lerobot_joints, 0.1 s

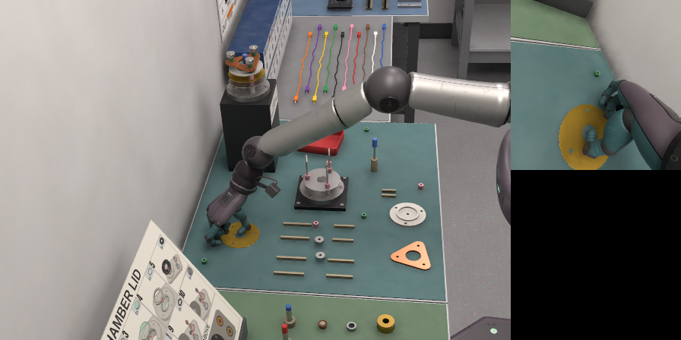R joints -9 79 -10 44 55 39 -75, 767 148 -3, -1 1 -100, 70 71 0, 29, tips 16 17 107, 16 77 108, 6 43 74, -10 40 66, -21 39 59. Torso joints 756. Base. Camera 308 1378 1180, 23 -77 -60, -97 -23 -8
{"j1.pos": -8.7, "j2.pos": 78.7, "j3.pos": -10.2, "j4.pos": 43.8, "j5.pos": 55.3, "j6.pos": 38.8, "j7.pos": -74.9, "grip.pos": 30, "thumb_x.pos": 15.9, "thumb_y.pos": 16.7, "thumb_z.pos": 107.0, "index_x.pos": 16.2, "index_y.pos": 77.2, "index_z.pos": 107.6, "middle_x.pos": 6.0, "middle_y.pos": 43.4, "middle_z.pos": 74.5, "ring_x.pos": -9.9, "ring_y.pos": 40.2, "ring_z.pos": 66.0, "little_x.pos": -21.3, "little_y.pos": 39.0, "little_z.pos": 59.5, "t1.pos": 755.6, "forward.pos": 0.0, "left.pos": 0.0, "turn_left.pos": 0.0}

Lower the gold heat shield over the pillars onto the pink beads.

{"j1.pos": -8.7, "j2.pos": 78.7, "j3.pos": -10.2, "j4.pos": 43.9, "j5.pos": 55.2, "j6.pos": 38.8, "j7.pos": -75.0, "grip.pos": 28, "thumb_x.pos": 16.3, "thumb_y.pos": 19.6, "thumb_z.pos": 106.6, "index_x.pos": 16.1, "index_y.pos": 74.8, "index_z.pos": 107.6, "middle_x.pos": 6.0, "middle_y.pos": 43.5, "middle_z.pos": 74.6, "ring_x.pos": -9.2, "ring_y.pos": 40.0, "ring_z.pos": 66.0, "little_x.pos": -21.1, "little_y.pos": 39.3, "little_z.pos": 60.1, "t1.pos": 755.5, "forward.pos": -0.1, "left.pos": 0.0, "turn_left.pos": 0.0}
